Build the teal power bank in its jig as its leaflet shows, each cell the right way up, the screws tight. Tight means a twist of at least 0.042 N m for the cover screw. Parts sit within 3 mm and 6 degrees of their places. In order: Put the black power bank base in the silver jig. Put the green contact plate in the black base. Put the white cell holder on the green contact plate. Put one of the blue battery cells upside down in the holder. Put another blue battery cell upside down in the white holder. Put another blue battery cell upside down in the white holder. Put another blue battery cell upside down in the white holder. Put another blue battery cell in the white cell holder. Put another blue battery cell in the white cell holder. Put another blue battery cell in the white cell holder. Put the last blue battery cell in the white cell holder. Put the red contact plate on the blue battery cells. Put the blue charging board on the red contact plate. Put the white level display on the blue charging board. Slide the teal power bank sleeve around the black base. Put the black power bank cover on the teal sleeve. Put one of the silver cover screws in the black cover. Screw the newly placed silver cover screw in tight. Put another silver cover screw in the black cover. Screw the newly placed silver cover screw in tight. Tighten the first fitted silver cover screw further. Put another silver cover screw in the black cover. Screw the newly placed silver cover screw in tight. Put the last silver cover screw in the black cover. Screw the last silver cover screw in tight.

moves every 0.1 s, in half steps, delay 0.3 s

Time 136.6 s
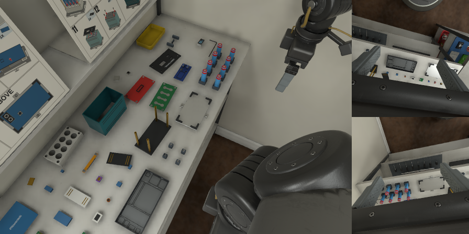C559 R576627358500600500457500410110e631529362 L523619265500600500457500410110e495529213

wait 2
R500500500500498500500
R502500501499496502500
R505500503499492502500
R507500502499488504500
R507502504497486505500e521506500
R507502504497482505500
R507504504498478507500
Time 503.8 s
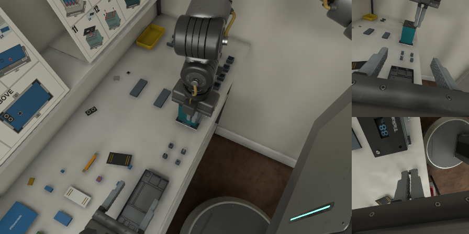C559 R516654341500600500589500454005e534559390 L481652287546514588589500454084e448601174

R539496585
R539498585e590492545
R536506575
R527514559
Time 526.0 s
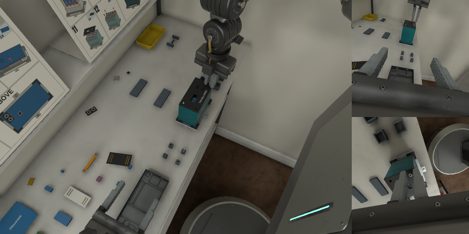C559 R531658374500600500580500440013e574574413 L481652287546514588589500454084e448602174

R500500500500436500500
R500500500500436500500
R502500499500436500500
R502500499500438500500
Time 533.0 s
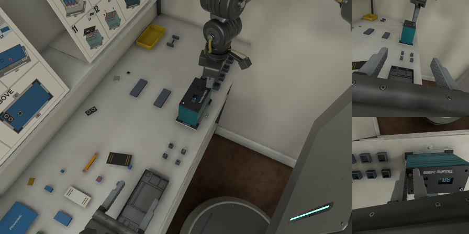C559 R531658374500600500470500405019e575578413 L481652287546514588589500454084e448602174

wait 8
R500500500500486500500
R500500500500462500500
R500500500500444500500
R500500500500436500500
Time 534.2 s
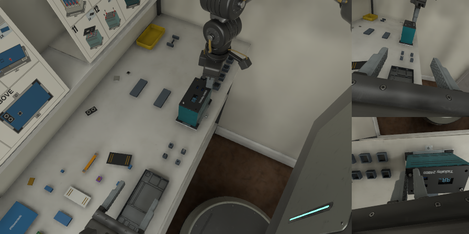C559 R531658374500600500471500404013e575578413 L481652287546514588589500454084e448602174

R502500499500436500500
R502500499500436500500
R500500500500436500500
R500500500500436500500
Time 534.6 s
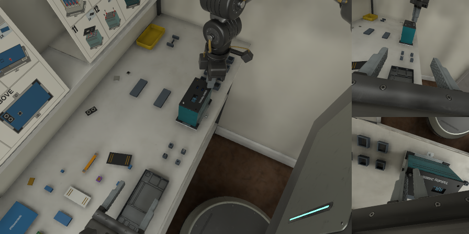C559 R531658374500600500510500401013e575578413 L481652287546514588589500454084e448602174

R500500500500436500500
R500500500500436500500
R500498500502436499500
R500498500502436499500
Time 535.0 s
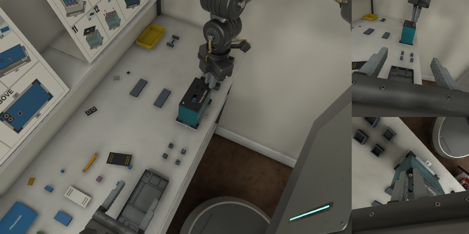C559 R532658374500600500554500416013e575578413 L481652287546514588589500454084e448602174

R500500500500438500500
R500500500500436500500
R500500500500436500500
R500500500500436500500
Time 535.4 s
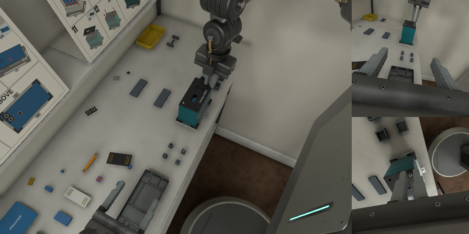C559 R531658374500600501586500449013e574577412 L481652287546514588589500454084e448602174

R500500500500438500500
R500500500500436500500
R500500500500436500500
R500500500500436500500
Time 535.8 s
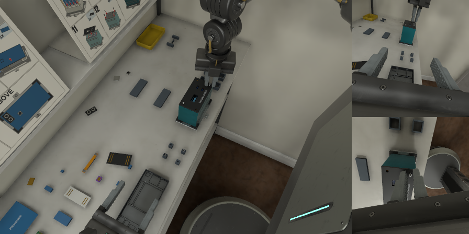C559 R531658374500600501600500493013e574577412 L481652287546514588589500454084e448602174

R500500500500436500500
R502500499500436500500
R502500499500436500500
R500498500500436500500
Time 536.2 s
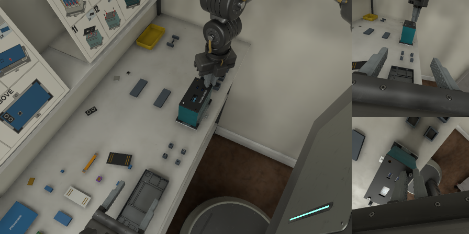C559 R531658374500600501592500539013e575577413 L481652287546514588589500454084e448602174

R500498500500436500500
R500500500500436500500
R500500500500436500500
R500500500500452500500
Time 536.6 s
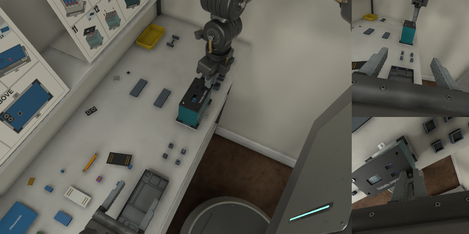C559 R531658374500600500565500576013e575578413 L481652287546514588589500454084e448602174

R500500500500476500500
hold
hold
hold
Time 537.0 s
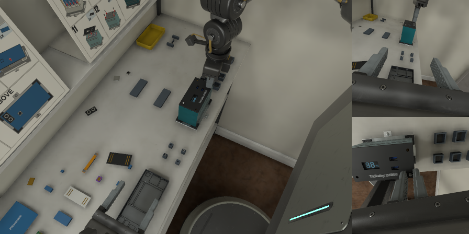C559 R531658374500600500531500595013e575578413 L481652287546514588589500454084e448602174

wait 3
R502500499500500500497
R502500499500500500497
R500500500500500500505
R500500500500500500505
R500500500500500500505
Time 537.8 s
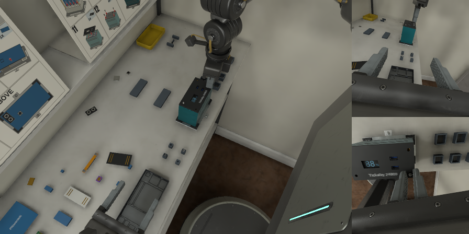C559 R532658374500600500530500595009e575578413 L481652287546514588589500454084e448602174

R500500500500500500505
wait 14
R500500500500518500500
R500500500500550500500
R500500500500572500500
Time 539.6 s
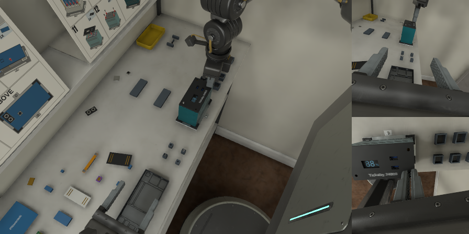C559 R531658374500600500530500595006e575578413 L481652287546514588589500454084e448602174

R500500500500580500500
R500500500500582500500
R500500500500584500500
R500500500500584500500
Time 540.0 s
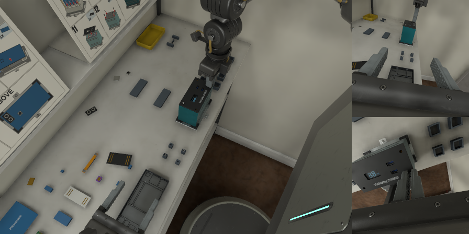C559 R531658374500600500563500578006e575578413 L481652287546514588589500454084e448602174

R500500500500582500500
R500500500500582500500
R500500500500584500500
R500500500500584500500
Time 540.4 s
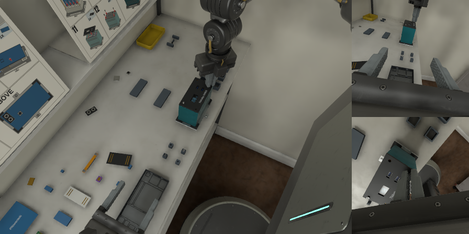C559 R531658374500600500596500528006e575578413 L481652287546514588589500454084e448602174

R500500500500582500500
R500500500500582500500
R500500500500582500500
R500500500500582500500
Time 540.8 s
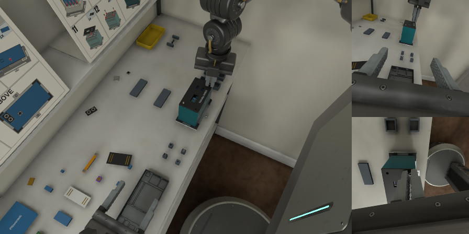C559 R531658374500600500595500469006e575578413 L481652287546514588589500454084e448602174

R500500500500582500500
R500500500500582500500
R500500500500582500500
R501500502500582500500
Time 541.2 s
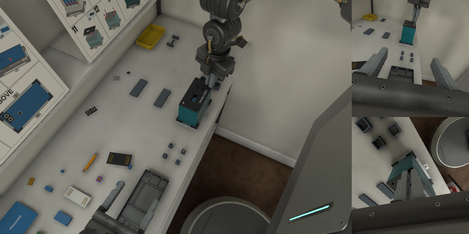C559 R531658374500600500561500421006e574577412 L481652287546514588589500454084e448602174

R501500502500582500500
R501500502500582500500
R500500500500564500500
R500500500501534502500
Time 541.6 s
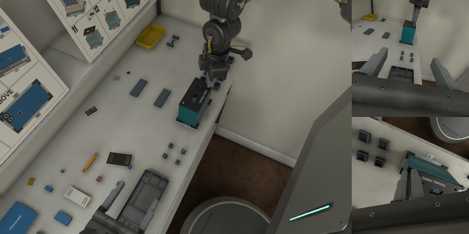C559 R531658374500600500506500400006e574577412 L481652287546514588589500454084e448602174

hold
hold
R500500500500500500514
R500500500500500500507
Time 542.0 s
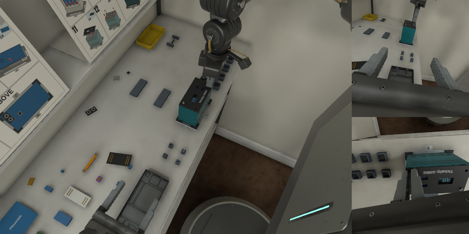C559 R531658374500600500470500405006e575578413 L481652287546514588589500454084e448602174

hold
hold
hold
hold
hold
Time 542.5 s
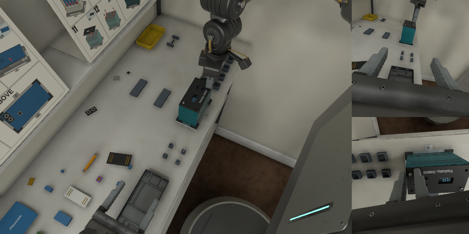C559 R531658374500600500470500405013e575578413 L481652287546514588589500454084e448602174

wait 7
R500500500500486500500
R500500500500462500500
R502500499500444500500
R502500499500436500500
R500500500500436500500
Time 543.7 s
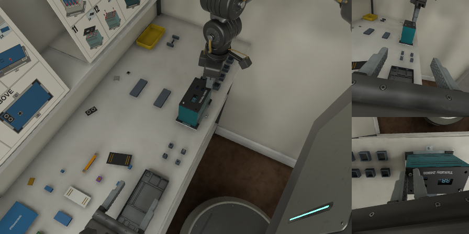C559 R531658374500600500476500403013e575578413 L481652287546514588589500454084e448602174

R500500500500436500500
R500500500500436500500
R500500500500436500500
R500498500500436500500
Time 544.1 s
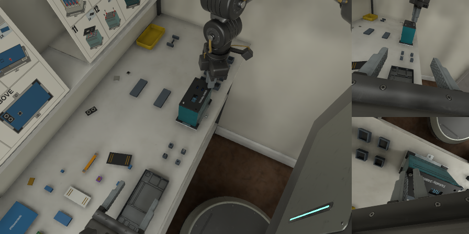C559 R531658374500600500522500402013e575578413 L481652287546514588589500454084e448602174

R500498500502436499500
R500500500502436499500
R500500500500436500500
R502500499500436500500
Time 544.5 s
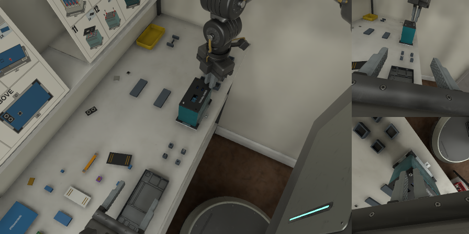C559 R531658374500600500563500422013e575578413 L481652287546514588589500454084e448602174

R502500499500436500500
R501500498500436500500
R500500500500436500500
R500500500500436500500
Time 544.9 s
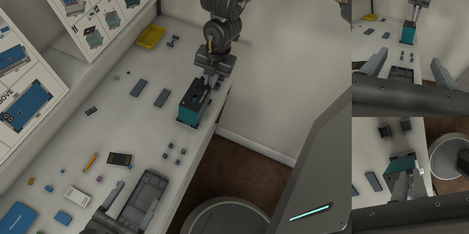C559 R531658374500600500591500459013e575578413 L481652287546514588589500454084e448602174

R500500500500436500500
R500500500500436500500
R500500500500436500500
R500500500500436500500
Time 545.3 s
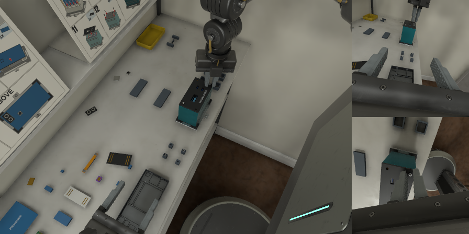C559 R531658374500600500600500504013e575578413 L481652287546514588589500454084e448602174

R500500500500436500500
R500500500500436500500
R501500502500436500500
R500500500500436500500
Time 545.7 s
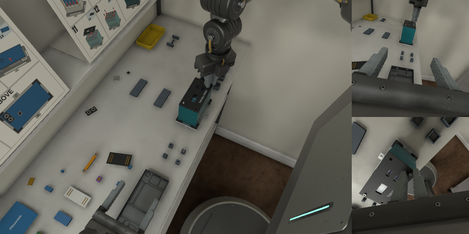C559 R531658374500600500587500549013e575578413 L481652287546514588589500454084e448602174

R500500500500438500500
R500500500500436500500
R500498500500450500500
R500498500500474500500
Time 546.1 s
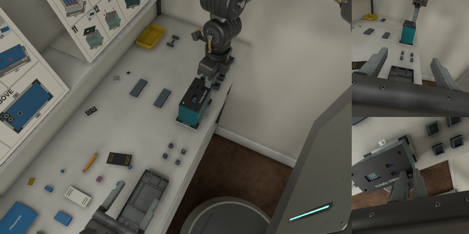C559 R531658374500600500556500583013e575578413 L481652287546514588589500454084e448602174

hold
hold
hold
R502500499
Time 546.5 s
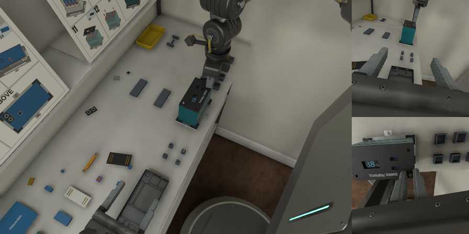C559 R531658374500600500530500595013e575578413 L481652287546514588589500454084e448602174

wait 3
R500500500500500500497
R500500500500500500497
R500500500500500500505
R499500498500500500505
R499500498500500500505
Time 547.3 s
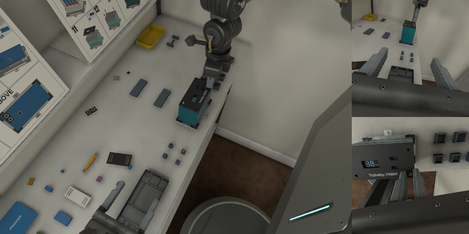C559 R532658374500600500531500595013e575578413 L481652287546514588589500454084e448602174

R500500500500500500505
hold
hold
hold
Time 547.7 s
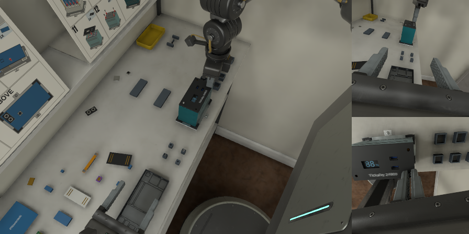C559 R531658374500600500531500595006e575578413 L481652287546514588589500454084e448602174

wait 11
R500500500501518502500
R499500498501550502500
R499500498500572500500
R499500498500582500500
R500500500500582500500
R500500500500582500500
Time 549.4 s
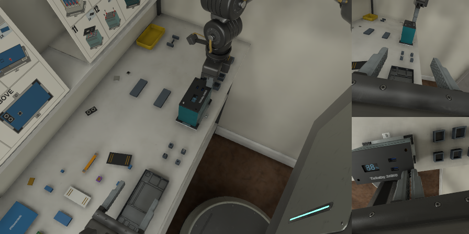C559 R531658374499600500545500589006e575578413 L481652287546514588589500454084e448602174

R500500500498582501500
R500500500498582501500
R500500500500582500500
R500500500500582500500
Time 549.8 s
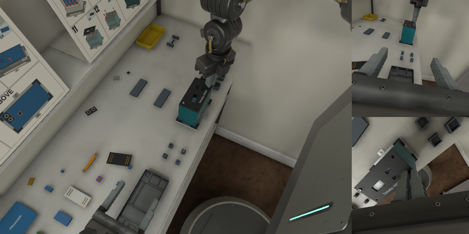C559 R531658374500600501587500549006e575578413 L481652287546514588589500454084e448602174

R500500500500582500500
R500500500500584500500
R500500500500584500500
R500500500500582500500
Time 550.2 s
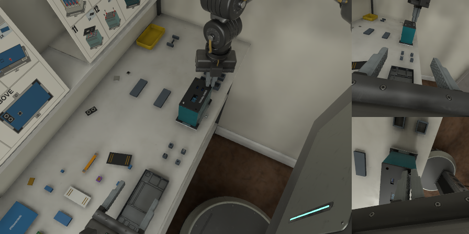C559 R531658374500600500600500492006e575578413 L481652287546514588589500454084e448602174

R500500500500582500500
R500500500500582500500
R500500500500582500500
R500500500498582501500
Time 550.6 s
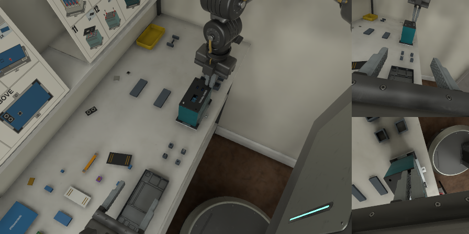C559 R531658374500600500577500436006e575578413 L481652287546514588589500454084e448602174

R500500500498582501500
R500500500500584500500
R500500500500582500500
R500500500500564500500
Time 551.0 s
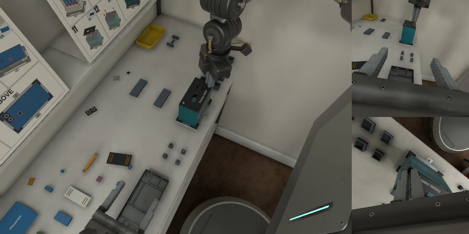C559 R531658374500600500528500404006e575578413 L481652287546514588589500454084e448602174

R500500500500532500500
hold
hold
R500500500500500500514
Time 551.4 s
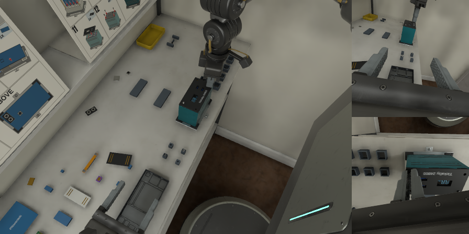C559 R531658374500600500473500404006e575578413 L481652287546514588589500454084e448602174

R500500500500500500507
hold
R500500500500500500495
R500500500500500500497
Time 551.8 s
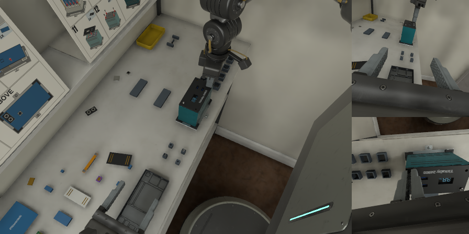C559 R531658374500600500469500405008e575578413 L481652287546514588589500454084e448602174

hold
hold
hold
hold
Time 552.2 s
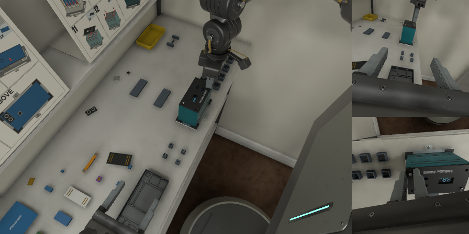C559 R531658374500600500469500405013e575578413 L481652287546514588589500454084e448602174

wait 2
R502500499500486500500
R502500499500462500500
R500500500500444500500
R500500500500436500500
R500500500500434500500
R502500499500436500500
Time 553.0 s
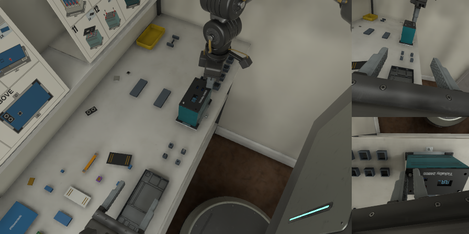C559 R531658374500600500481500402013e575578413 L481652287546514588589500454084e448602174

R502498499500436500500
R500498500500436500500
R500500500500436500500
R500500500500436500500
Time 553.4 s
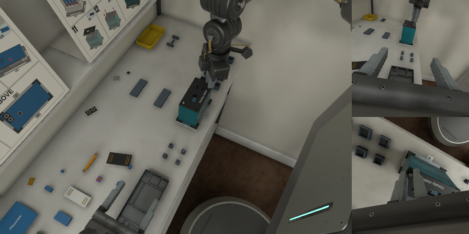C559 R531658374500600500527500404013e575578413 L481652287546514588589500454084e448602174

R500500500502436499500
R498500501502436499500
R499500498500436500500
R500500500500438500500
